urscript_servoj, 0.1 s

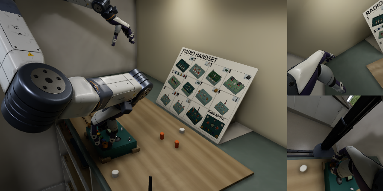R joints 1 58 -24 104 86 -96 -117, 291 -335 69, 0 0 -100, -77 64 0, 12, tips 14 32 125, 24 60 126, 6 58 125, -10 43 56, -22 42 51. L joints 94 37 -107 90 -122 56 -114, 665 168 268, 0 0 -100, -100 1 0, 96, tips 15 12 123, 21 -106 124, 4 -106 125, -13 -106 122, -28 -104 102. Torso joints 886. Base. Camera 21 -934 509, 53 75 -39, 82 -58 0
servoj([0.0161, 1.0072, -0.4208, 1.8133, 1.4948, -1.6688, -2.0470]) # right
rq_move(222) # right
set_thumb([0.014, 0.032, 0.125]) # right
set_index([0.024, 0.060, 0.126]) # right
set_middle([0.006, 0.058, 0.125]) # right
set_ring([-0.010, 0.043, 0.056]) # right
set_little([-0.022, 0.042, 0.051]) # right
servoj([1.6403, 0.6486, -1.8592, 1.5707, -2.1208, 0.9789, -1.9866]) # left
rq_move(0) # left
set_thumb([0.015, 0.012, 0.123]) # left
set_index([0.021, -0.106, 0.124]) # left
set_middle([0.004, -0.106, 0.125]) # left
set_ring([-0.013, -0.106, 0.122]) # left
set_little([-0.028, -0.104, 0.102]) # left
set_torso([0.886])
set_base([0.000, 0.000, 0.0000])

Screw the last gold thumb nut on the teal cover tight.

servoj([-0.2340, 1.0660, -0.2112, 1.8546, 1.6062, -1.3791, -1.7570]) # right
rq_move(255) # right
set_thumb([0.020, 0.046, 0.121]) # right
set_index([0.023, 0.053, 0.123]) # right
set_middle([0.006, 0.053, 0.123]) # right
set_ring([-0.010, 0.044, 0.055]) # right
servoj([1.6419, 0.6503, -1.8593, 1.5769, -2.1237, 0.9819, -1.9824]) # left
set_base([0.000, 0.000, 0.0004])
